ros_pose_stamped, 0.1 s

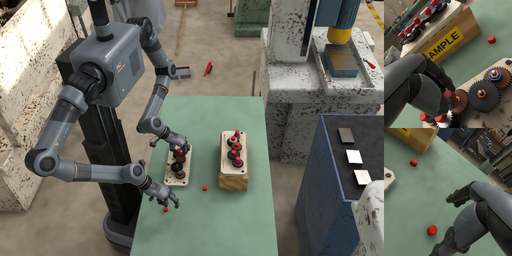R 343 -270 72, 0 0 -100, 99 10 0, 96, tips 17 -13 122, 29 102 125, 6 107 125, -13 40 67. L 315 1 77, 4 2 -100, -95 -30 -5, 9, tips 15 -33 123, 24 -58 125, 6 -59 124, -14 -42 57. Base. Camera 815 -1018 1358, -28 66 -70, 94 34 -5
right_pose: {position: {x: 0.3426, y: -0.2700, z: 0.0717}, orientation: {x: 0.670, y: 0.742, z: -0.001, w: 0.002}}
right_gripper: {position: 0.0960}
right_thumb: {thumb_x: 0.0170, thumb_y: -0.0128, thumb_z: 0.1219}
right_index: {index_x: 0.0287, index_y: 0.1025, index_z: 0.1247}
right_middle: {middle_x: 0.0056, middle_y: 0.1067, middle_z: 0.1247}
right_ring: {ring_x: -0.0131, ring_y: 0.0403, ring_z: 0.0665}
left_pose: {position: {x: 0.3152, y: 0.0009, z: 0.0770}, orientation: {x: -0.807, y: 0.590, z: -0.009, w: 0.022}}
left_gripper: {position: 0.0093}
left_thumb: {thumb_x: 0.0154, thumb_y: -0.0328, thumb_z: 0.1233}
left_index: {index_x: 0.0245, index_y: -0.0578, index_z: 0.1246}
left_middle: {middle_x: 0.0056, middle_y: -0.0593, middle_z: 0.1244}
left_ring: {ring_x: -0.0135, ring_y: -0.0423, ring_z: 0.0565}
base: {forward: 0.0000, left: 0.0000, turn_left: 0.000}

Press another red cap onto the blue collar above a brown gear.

right_pose: {position: {x: 0.3441, y: -0.2701, z: 0.0646}, orientation: {x: 0.670, y: 0.742, z: -0.001, w: 0.001}}
right_gripper: {position: 0.0831}
right_thumb: {thumb_x: 0.0170, thumb_y: -0.0018, thumb_z: 0.1239}
right_index: {index_x: 0.0277, index_y: 0.0925, index_z: 0.1247}
right_middle: {middle_x: 0.0056, middle_y: 0.0947, middle_z: 0.1247}
right_ring: {ring_x: -0.0132, ring_y: 0.0402, ring_z: 0.0661}
left_pose: {position: {x: 0.3153, y: -0.0003, z: 0.0669}, orientation: {x: -0.807, y: 0.590, z: -0.005, w: 0.031}}
left_gripper: {position: 0.0000}
left_thumb: {thumb_x: 0.0232, thumb_y: -0.0698, thumb_z: 0.1053}
left_index: {index_x: 0.0225, index_y: -0.0374, index_z: 0.1154}
left_middle: {middle_x: 0.0056, middle_y: -0.0402, middle_z: 0.1142}
left_ring: {ring_x: -0.0135, ring_y: -0.0431, ring_z: 0.0566}
